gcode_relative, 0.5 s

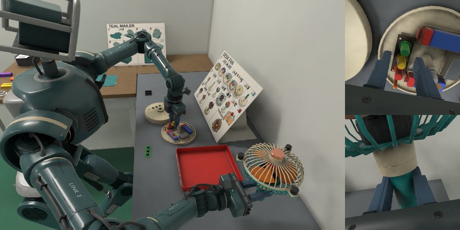R 643 -280 127, 99 13 1, 13 -99 -1, 29. L 423 160 39, -1 0 -100, 45 -89 -1, 34. Base. Camera 332 -642 673, 8 80 -59, 100 -10 1

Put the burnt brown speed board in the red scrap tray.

T1 G91 G1 X0.0 Y0.0 Z0.0 A0.0 B0.0 C0.0 S0.0
T2 G91 G1 X0.2 Y0.3 Z-14.0
